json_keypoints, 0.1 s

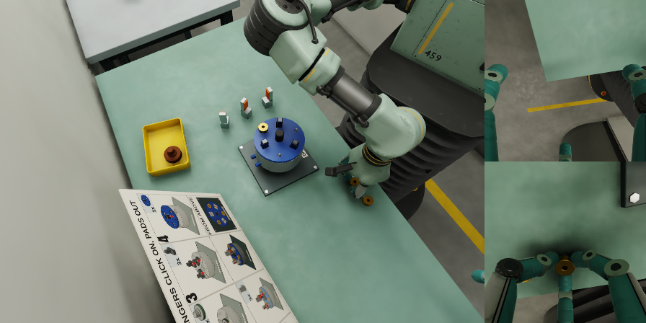R 377 -1 16, 0 0 -100, -89 -47 0, 18, tips 0 -17 146, 14 8 146, -15 9 146. L 487 305 217, 0 0 -100, 0 -100 0, 142, tips 0 82 147, 71 -41 147, -71 -41 147. Base. Camera 731 3 689, -28 -34 -90, -68 73 -6
{"right": {"points": [377.2, -0.7, 135.9, 393.9, 8.2, 15.8, 360.2, -9.5, 15.9], "thumb": [0.0, -17.5, 146.1], "index": [14.4, 8.0, 146.0], "middle": [-14.8, 8.6, 146.4]}, "left": {"points": [486.9, 304.6, 337.1, 486.8, 223.5, 217.1, 486.6, 385.6, 217.1], "thumb": [0.0, 82.0, 146.6], "index": [71.1, -41.0, 146.5], "middle": [-71.1, -41.0, 146.5]}, "base": [0.0, 0.0, 0.000]}

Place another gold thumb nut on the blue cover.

{"right": {"points": [377.3, -1.5, 140.1, 387.2, 4.1, 20.1, 367.0, -7.0, 20.1], "thumb": [0.0, -7.2, 141.6], "index": [1.3, 0.7, 139.7], "middle": [-1.5, 0.8, 139.6]}, "left": {"points": [487.0, 304.6, 337.0, 486.8, 223.7, 216.9, 486.6, 385.8, 217.1]}, "base": [0.1, 0.1, 0.000]}
